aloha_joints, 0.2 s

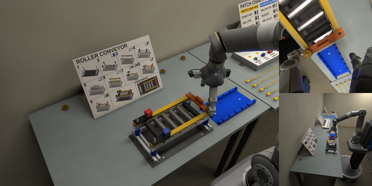R joints 9 0 -5 123 -19 65 1, 448 -101 948, 3 -3 -100, 85 -53 4, 152, tips 0 -94 175, 30 125 157, 0 91 178, -30 125 157. Torso joints 631. Base. Camera -20 523 1635, 64 -38 -67, -52 -85 -1
[0.165, -0.002, -0.079, 2.142, -0.330, 1.133, 0.023, 1.00, 0.000, -0.094, 0.175, 0.030, 0.125, 0.157, 0.000, 0.091, 0.178, -0.030, 0.125, 0.157, 0.631, 0.000, 0.000, 0.000]

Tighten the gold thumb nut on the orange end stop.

[0.165, -0.002, -0.079, 2.143, -0.328, 1.134, 0.020, 1.00, 0.000, -0.093, 0.175, 0.030, 0.125, 0.157, 0.000, 0.090, 0.178, -0.030, 0.124, 0.157, 0.631, 0.000, 0.000, 0.000]
